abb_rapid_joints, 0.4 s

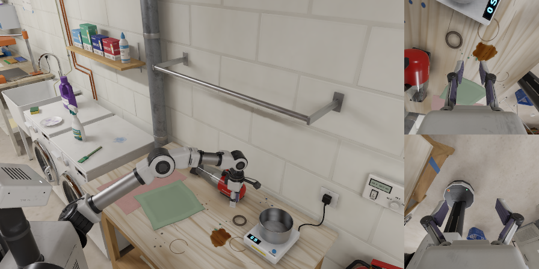R joints 155 0 87 0 -67 0, 564 -247 292, 0 0 -100, 0 -100 0, 96. L joints 124 19 47 -11 -76 -39, 683 451 183, -1 -1 -100, -42 -91 1, 34. Torso joints 647. Camera 551 -549 1100, -1 87 -50, 100 0 -1
T_ROB_R: MoveAbsJ [154.6,0.0,87.3,0.0,-67.1,0.0], vmax, fine, tool0;
T_ROB_R: g_MoveTo 96.0;
T_ROB_L: MoveAbsJ [124.1,19.5,47.0,-10.7,-76.3,-38.7], vmax, fine, tool0;
T_ROB_L: g_MoveTo 33.8;
Set_torso [647.0];

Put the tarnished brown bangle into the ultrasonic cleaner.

T_ROB_L: MoveAbsJ [112.0,20.9,36.9,-8.1,-73.9,-45.4], vmax, fine, tool0;
T_ROB_L: g_MoveTo 32.5;
